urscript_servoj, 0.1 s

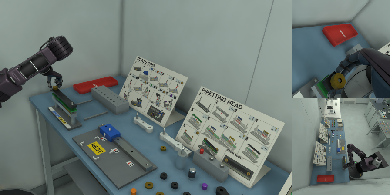R joints 133 34 -128 138 66 -63 106, 413 -77 143, -1 0 -100, 100 3 -1, 34, tips 13 15 105, 20 62 105, 5 62 106, -8 34 49, -18 34 45. Torso joints 621. Base. Camera -433 -1224 800, 75 48 -45, 56 -82 7
servoj([2.3140, 0.5984, -2.2351, 2.4095, 1.1485, -1.0968, 1.8548])
rq_move(147)
set_thumb([0.013, 0.015, 0.105])
set_index([0.020, 0.062, 0.105])
set_middle([0.005, 0.062, 0.106])
set_ring([-0.008, 0.034, 0.049])
set_little([-0.018, 0.034, 0.045])
set_torso([0.621])
set_base([0.000, 0.000, 0.0000])

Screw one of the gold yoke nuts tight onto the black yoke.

servoj([2.2398, 0.8023, -2.1934, 2.3685, 1.1775, -0.8536, 1.2153])
rq_move(137)
set_thumb([0.013, 0.014, 0.105])
set_index([0.020, 0.064, 0.105])
set_middle([0.005, 0.065, 0.106])
set_ring([-0.008, 0.034, 0.052])
set_little([-0.018, 0.033, 0.048])
set_torso([0.622])
set_base([0.000, 0.000, 0.0001])
